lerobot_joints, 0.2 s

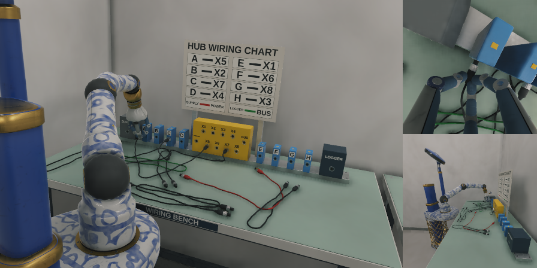R joints -56 61 -43 48 32 66 108, 607 403 63, 27 4 -96, 14 -99 0, 6, tips 0 -14 147, 6 9 145, -5 7 144. Torso joints 472. Base. Camera -446 -586 545, 80 51 -31, 55 -83 6
{"j1.pos": -55.6, "j2.pos": 60.6, "j3.pos": -43.0, "j4.pos": 48.5, "j5.pos": 32.3, "j6.pos": 66.2, "j7.pos": 107.8, "grip.pos": 4, "thumb_x.pos": 0.0, "thumb_y.pos": -13.8, "thumb_z.pos": 147.0, "index_x.pos": 5.6, "index_y.pos": 9.0, "index_z.pos": 145.0, "middle_x.pos": -5.1, "middle_y.pos": 6.8, "middle_z.pos": 143.6, "t1.pos": 472.4, "forward.pos": 0.0, "left.pos": 0.0, "turn_left.pos": 0.0}

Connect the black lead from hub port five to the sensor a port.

{"j1.pos": -55.2, "j2.pos": 60.8, "j3.pos": -43.0, "j4.pos": 47.7, "j5.pos": 32.3, "j6.pos": 66.4, "j7.pos": 107.9, "grip.pos": 14, "thumb_x.pos": 0.0, "thumb_y.pos": 13.2, "thumb_z.pos": 130.0, "index_x.pos": -17.9, "index_y.pos": -10.0, "index_z.pos": 123.5, "middle_x.pos": 16.9, "middle_y.pos": -9.7, "middle_z.pos": 124.1, "t1.pos": 472.4, "forward.pos": 0.1, "left.pos": 0.0, "turn_left.pos": 0.0}
